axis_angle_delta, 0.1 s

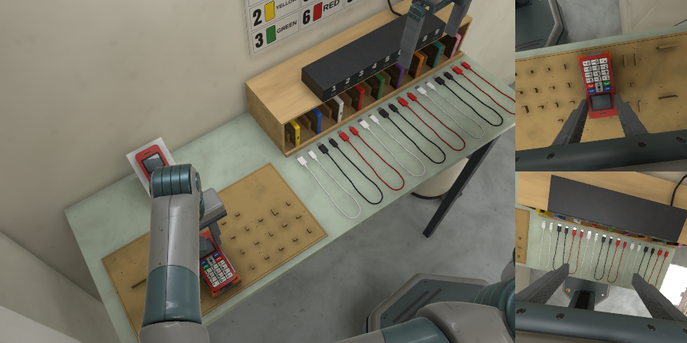R 514 -93 276, 0 0 -100, 0 -100 0, 128. L 540 490 46, 0 0 -100, 9 100 0, 53. Base. Camera 155 559 904, 46 -27 -85, -60 -80 -7

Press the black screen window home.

right position: 0.0 0.0 0.0; rotation: 0.07 -1.00 -0.03 0.1
left position: -0.3 -2.3 0.4; rotation: 0.99 -0.09 -0.04 0.1
base: 0.0 0.0 0.0
